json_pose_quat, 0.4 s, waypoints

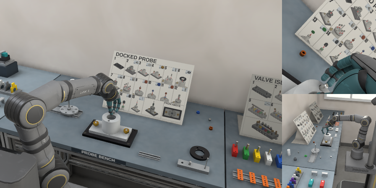R 428 -82 956, 2 -2 -100, 99 -17 2, 20, tips 13 23 104, 20 56 105, 5 56 105. Base. Camera -496 -399 1592, 86 19 -48, 26 -96 9
{"arm": {"position": [0.428, -0.082, 0.956], "rotation": [0.013, 0.764, 0.645, -0.001], "gripper": 0.020, "thumb": [0.013, 0.023, 0.104], "index": [0.020, 0.056, 0.105], "middle": [0.005, 0.056, 0.105]}, "base": [0.000, 0.000, 0.000]}

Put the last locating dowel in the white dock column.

{"arm": {"position": [0.428, -0.082, 1.089], "middle": [0.005, 0.055, 0.105]}}
